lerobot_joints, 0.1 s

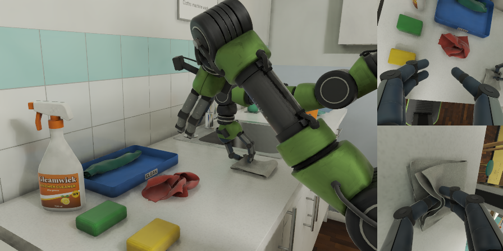R joints 5 45 44 1 -87 169, 636 -284 25, -61 -6 -79, -78 -8 61, 0, tips 0 -8 143, 12 6 145, -12 6 145. L joints -1 19 119 45 -97 115, 610 116 232, 45 -12 -88, 13 -97 20, 40, tips 0 29 146, 12 -28 146, -12 -28 147. Torso joints 694. Base. Camera 277 647 381, 53 -82 -24, -84 -54 1
{"right_j1.pos": 5.0, "right_j2.pos": 45.5, "right_j3.pos": 43.6, "right_j4.pos": 0.5, "right_j5.pos": -86.8, "right_j6.pos": 169.2, "right_grip.pos": 0, "right_thumb_x.pos": 0.0, "right_thumb_y.pos": -7.8, "right_thumb_z.pos": 143.2, "right_index_x.pos": 11.5, "right_index_y.pos": 6.2, "right_index_z.pos": 145.3, "right_middle_x.pos": -11.5, "right_middle_y.pos": 6.2, "right_middle_z.pos": 145.2, "left_j1.pos": -1.2, "left_j2.pos": 19.4, "left_j3.pos": 119.1, "left_j4.pos": 45.4, "left_j5.pos": -96.6, "left_j6.pos": 114.9, "left_grip.pos": 32, "left_thumb_x.pos": 0.0, "left_thumb_y.pos": 29.0, "left_thumb_z.pos": 145.6, "left_index_x.pos": 11.5, "left_index_y.pos": -28.0, "left_index_z.pos": 146.4, "left_middle_x.pos": -11.5, "left_middle_y.pos": -27.9, "left_middle_z.pos": 146.7, "t1.pos": 694.3, "forward.pos": 0.0, "left.pos": 0.0, "turn_left.pos": 0.0}

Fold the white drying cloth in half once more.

{"right_j1.pos": 5.0, "right_j2.pos": 45.5, "right_j3.pos": 43.9, "right_j4.pos": 0.5, "right_j5.pos": -86.9, "right_j6.pos": 169.1, "right_grip.pos": 0, "right_thumb_x.pos": 0.0, "right_thumb_y.pos": -8.8, "right_thumb_z.pos": 143.2, "right_index_x.pos": 11.5, "right_index_y.pos": 7.2, "right_index_z.pos": 144.8, "right_middle_x.pos": -11.5, "right_middle_y.pos": 7.7, "right_middle_z.pos": 144.7, "left_j1.pos": -1.3, "left_j2.pos": 19.4, "left_j3.pos": 119.2, "left_j4.pos": 45.4, "left_j5.pos": -96.7, "left_j6.pos": 114.9, "left_grip.pos": 32, "left_thumb_x.pos": 0.0, "left_thumb_y.pos": 28.6, "left_thumb_z.pos": 145.6, "left_index_x.pos": 11.5, "left_index_y.pos": -28.3, "left_index_z.pos": 146.4, "left_middle_x.pos": -11.5, "left_middle_y.pos": -27.9, "left_middle_z.pos": 146.7, "t1.pos": 694.3, "forward.pos": 0.0, "left.pos": 0.1, "turn_left.pos": 0.0}
